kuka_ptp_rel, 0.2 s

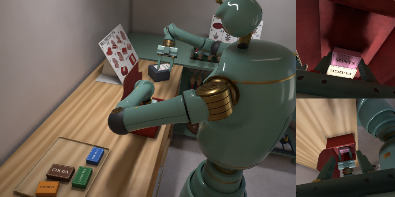R joints 67 45 -48 95 141 -116 -25, 478 -183 1001, -18 54 -82, -94 -33 -1, 55. L joints 73 31 -89 107 88 -82 28, 431 49 834, 7 -26 -96, 96 30 -1, 64. Torso joints 313. Base. Camera -74 860 1597, 43 -70 -56, -83 -55 5

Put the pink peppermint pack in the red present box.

L: PTP_REL {A1 -0.98, A2 -0.18, A3 -0.21, A4 -0.77, A5 -1.18, A6 0.82, A7 -0.68}
L: GRIP(55.0)
